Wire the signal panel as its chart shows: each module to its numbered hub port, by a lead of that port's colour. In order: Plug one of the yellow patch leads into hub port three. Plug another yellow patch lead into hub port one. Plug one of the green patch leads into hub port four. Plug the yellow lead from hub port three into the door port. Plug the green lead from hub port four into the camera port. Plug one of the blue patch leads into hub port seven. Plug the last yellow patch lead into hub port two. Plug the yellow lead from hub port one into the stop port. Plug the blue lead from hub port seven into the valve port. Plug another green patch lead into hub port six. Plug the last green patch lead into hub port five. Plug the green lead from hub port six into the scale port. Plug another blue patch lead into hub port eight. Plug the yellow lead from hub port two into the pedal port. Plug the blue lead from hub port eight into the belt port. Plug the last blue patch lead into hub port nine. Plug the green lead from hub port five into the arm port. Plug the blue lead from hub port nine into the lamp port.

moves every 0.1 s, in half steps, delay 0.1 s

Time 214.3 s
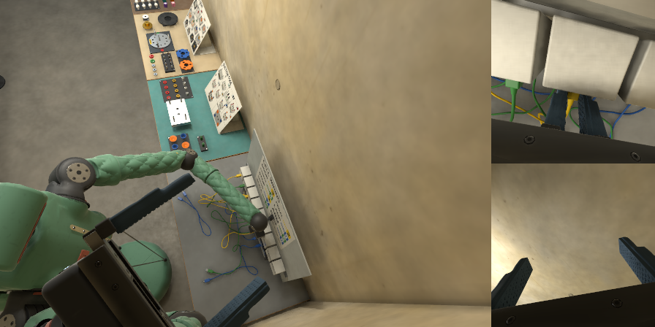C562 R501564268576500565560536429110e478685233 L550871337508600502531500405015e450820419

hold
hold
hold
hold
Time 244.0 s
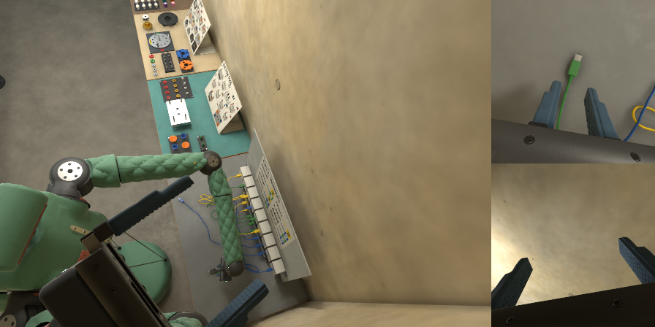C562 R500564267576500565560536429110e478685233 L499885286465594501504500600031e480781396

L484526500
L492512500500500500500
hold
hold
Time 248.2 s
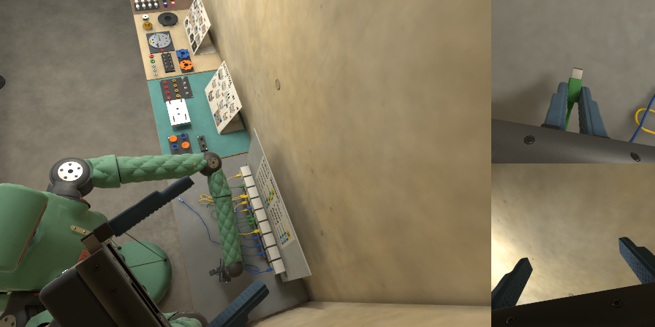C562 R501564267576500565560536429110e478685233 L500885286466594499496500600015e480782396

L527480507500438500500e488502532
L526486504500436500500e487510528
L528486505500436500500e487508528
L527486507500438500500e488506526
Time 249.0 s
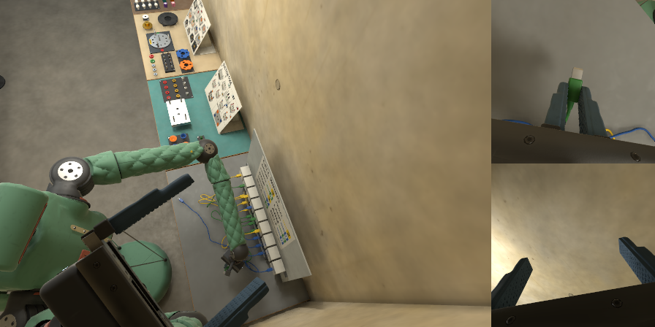C562 R500564268576500565560536429110e478685233 L512878289480594472419500559015e474780411

L529486507500436498500
L527486507500436500500
L527488507500436500500e496500507
L528488505500436500500e500498502
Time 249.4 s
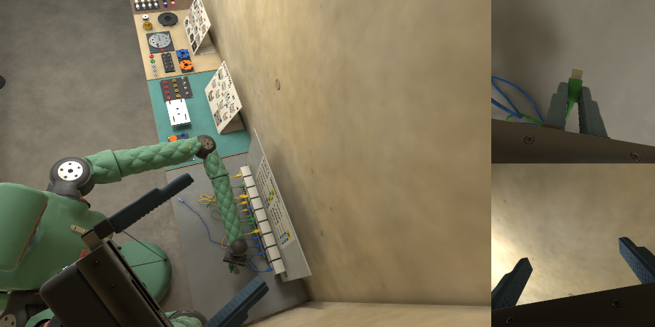C562 R500564268576500565560536429110e478685233 L519876290494594466401500516015e472779416

L528486505500436500500
L528486505500436500500
L527488507500436500500
L527486507502436500500
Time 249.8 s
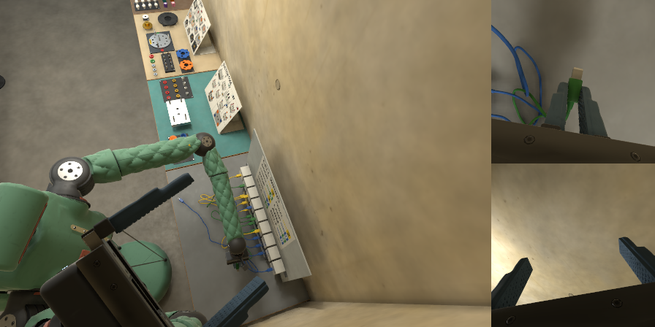C562 R500564268576500565560536429110e478685233 L525874292510594467404500471015e471778418

L527486507502436499500e506510483
L528486505500436498500e507512479
L528486505500436500500e508516475
L528486505500436500500
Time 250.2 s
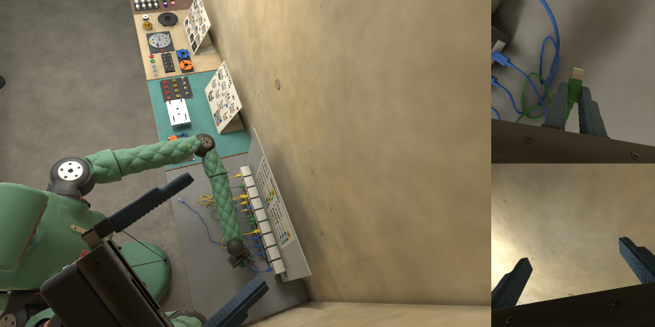C562 R500564268576500565560536429110e478685233 L531872294524594475427500431015e471780417

L527486507500436498500
L527488507500434498500
L527486507500436500500e513516462
L527486507502438500500e517512457
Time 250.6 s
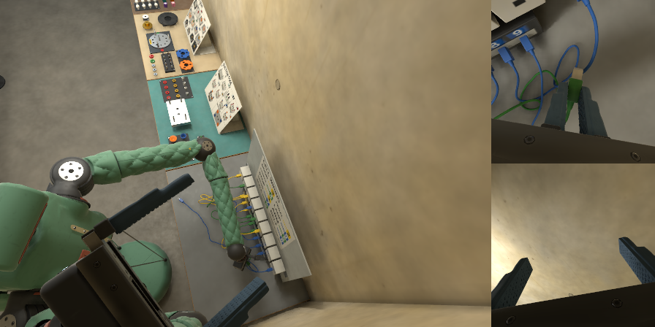C562 R501564268576500565560536429110e478685233 L538869295532594488466500406015e472784414

L529484507502436500500e515514454
L527488507500436500500e513520454
L531492508500440498500e513518454
L540508512500460498500
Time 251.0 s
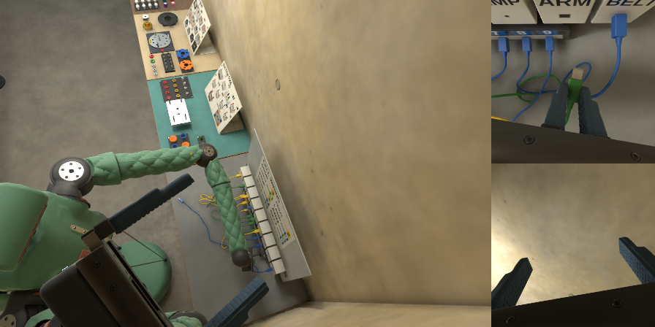C562 R501564268576500565560536429110e478685233 L544867297533594504512500401015e474785407

L548520514500480500500
L543520517
L534508512
L517500506
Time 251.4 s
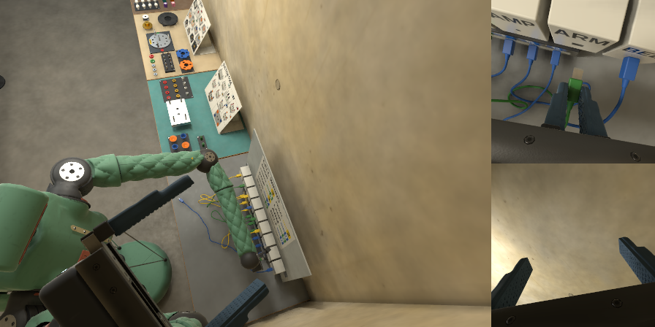C562 R501564267576500565560536429110e478685233 L553871300532594510531500405015e475788402

hold
hold
hold
hold
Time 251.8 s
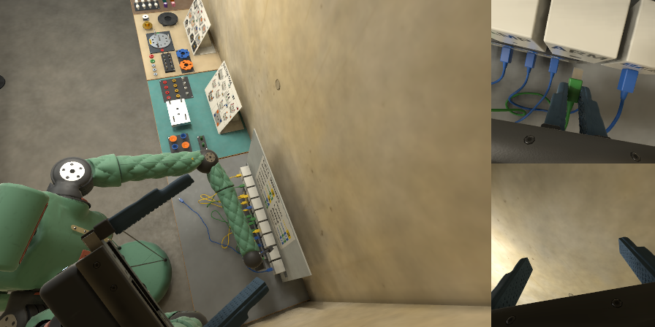C562 R500564268576500565560536429110e478685233 L556871301532594510531500405015e476789401

hold
L504496507502500499500
L509496515
L511496515
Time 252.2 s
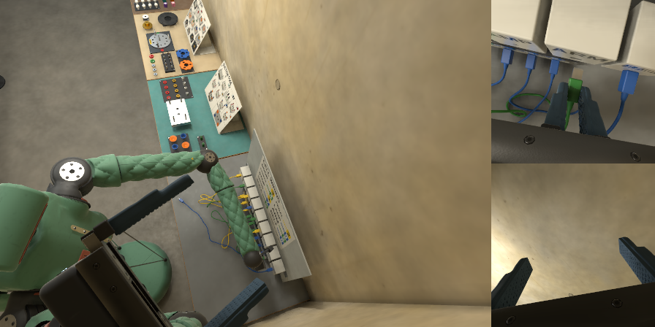C562 R501564267576500565560536429110e478685233 L557871302533594511531500405015e476788401

L512496509
L515496506e507498481
L517496504
L519498507
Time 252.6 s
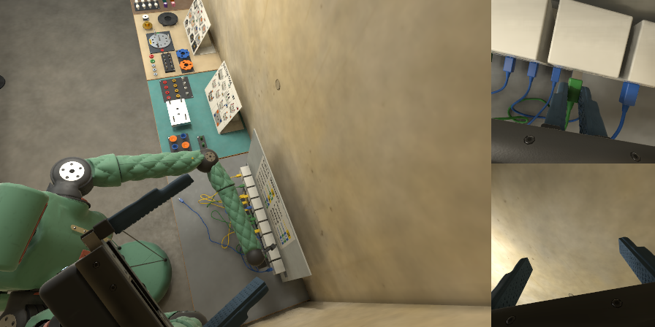C562 R500564268576500565560536429110e478685233 L560871304533594511531500405015e476788402

L519498507
L517498506
hold
L504498501
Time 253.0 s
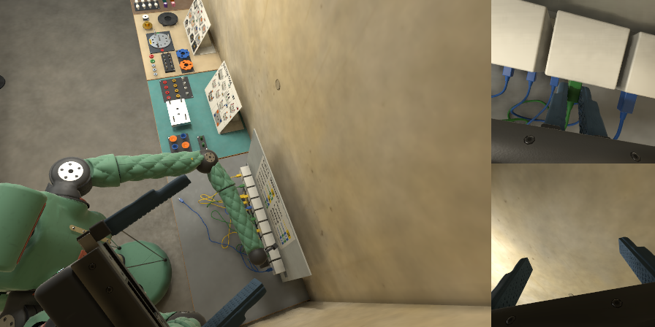C562 R500564267576500565560536429110e478685233 L561871304532594511531501405015e476787401

L500498500
L498498500
hold
L496498499
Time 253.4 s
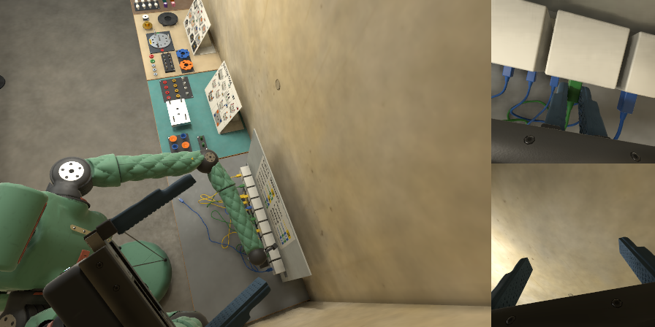C562 R501564268576500565560536429110e478685233 L561871304533594511531501405015e476787401

hold
hold
hold
L496498499500500500516
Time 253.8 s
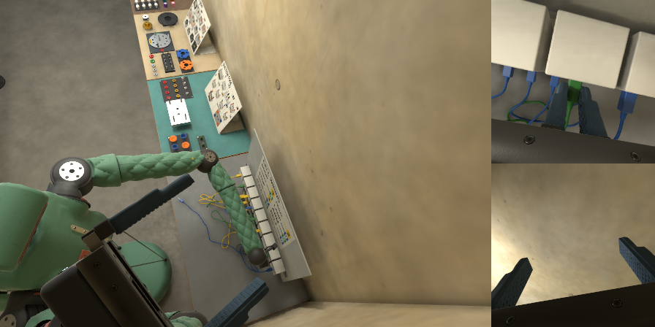C562 R501564268576500565560536429110e478685233 L561871304533594511531500405015e476787401

hold
hold
hold
L498492500
L492478498
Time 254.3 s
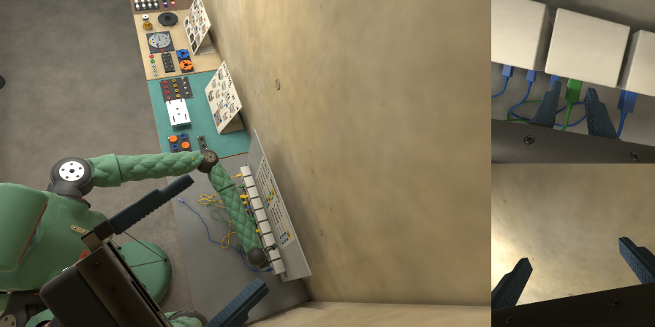C562 R501564267576500565560536429110e478685233 L561871304533594511531500405031e476787401

L484462498500502500500
L468446503500512500500e499478520
L452444511500524500500e495470538
L442464527500542500500
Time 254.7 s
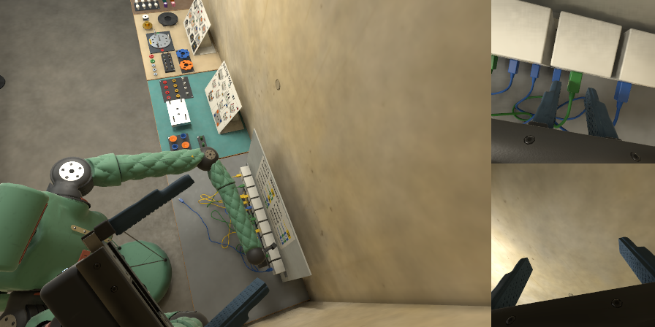C562 R501564267576500565560536429110e478685233 L558865304533594510528500404031e476784404

L437492540500558502500
L435510548500564502500
L435512546500564500500e462490573
L435514546500566500500e460484572
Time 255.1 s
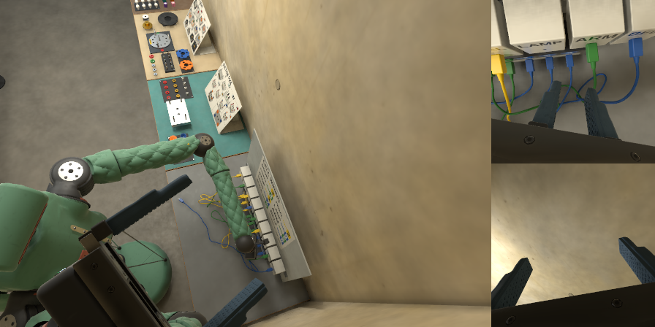C562 R500564267576500565560536429110e478685233 L546861311535594497491500400031e469780421

L435510546500566502500e458482570
L436510544500564502500e458486564
L436508544500564500500e459486558
L434510544500566500500e460484554
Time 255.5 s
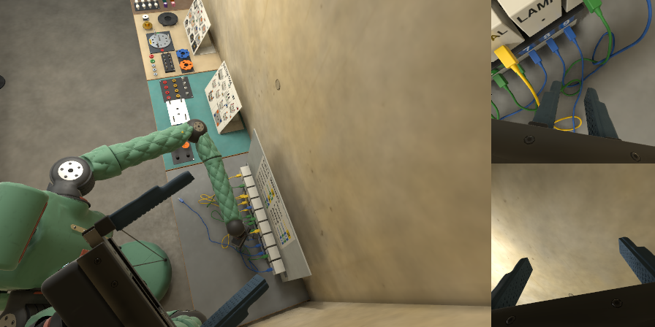C562 R501564268576500565560536429110e478685233 L533864321530594482447500415031e459776437

L436508544500566502500e464484547
L435510546500566502500e465484543
L433510545500566500500e466486539
L434510544500564500500e470490532
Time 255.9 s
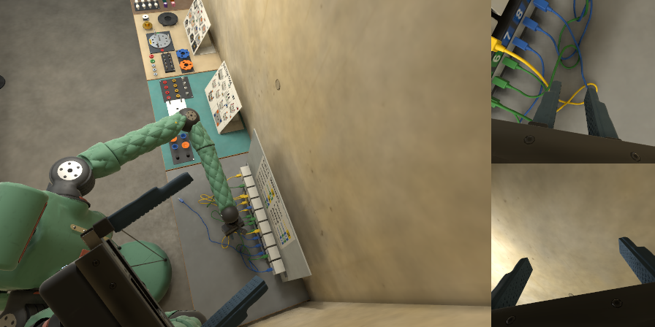C562 R500564268576500565560536429110e478685232 L519866330518594470414500449031e449771449

L434510544500566500500e473492526
L435510546501566502500
L436508544502564500500
L433510545500566500500
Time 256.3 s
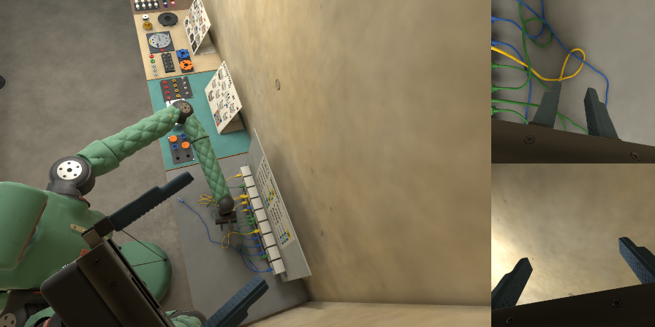C562 R500564268576500565560536429110e478685232 L506869340503594465400500493031e442768457

L431510545500566500500
L435510546500566500500e485498513
L435510546502566500500e489494510
L435510546502566500500e490498508
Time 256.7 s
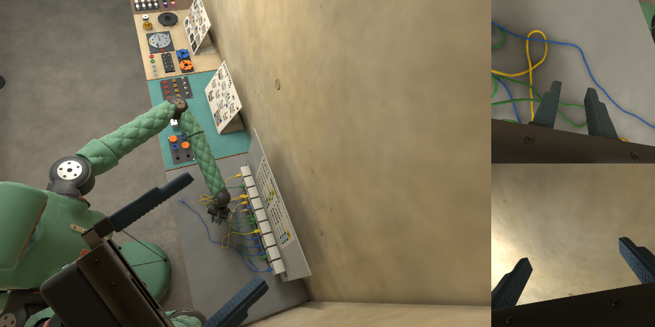C562 R500564268576500565560536429110e478685232 L492872349487594468408501539031e435767462

L433510545501566502500e487502509
L433510547500566502500e487500509
L433510547500566500500e490496508
L435508546502566500500
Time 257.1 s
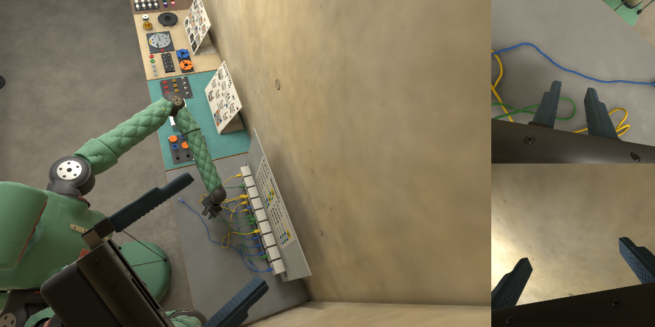C562 R501564268576500565560536429110e478685232 L479874359474594477436501577031e431766466

L435508546502566500500
L435510548500566500500
L435510546500564500500e490494508
L435510548502566500500
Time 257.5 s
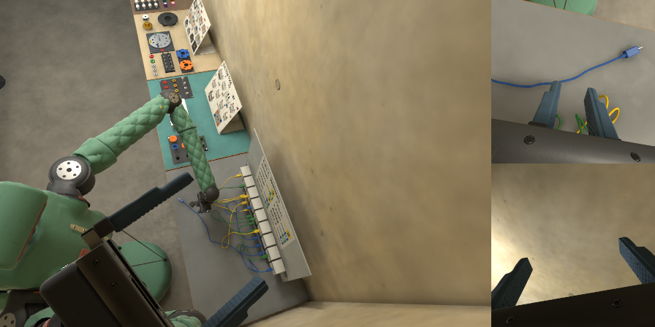C562 R500564268576500565560536429110e478685232 L466877369467594492478501598031e426765469

L437508546502564500500
L437510546500564500500
L438512544500562500500
L441528541502552500500e490502506
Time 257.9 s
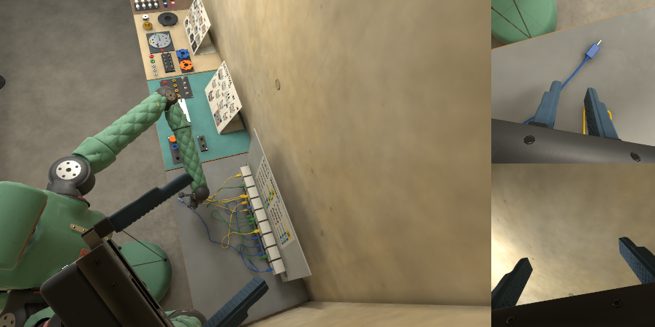C562 R500564268576500565560536429110e478685232 L453880379467594508525501597031e422764472

L449544533502538500500
L463548524500522500500
L478536513500510500500
L490520506
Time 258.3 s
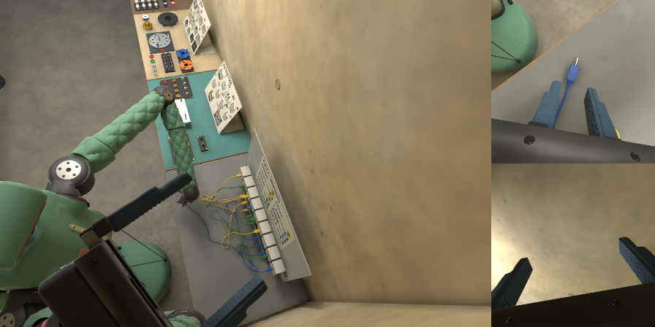C562 R500564268576500565560536429110e478686232 L442888387470594517552500586031e418765473

hold
hold
hold
hold
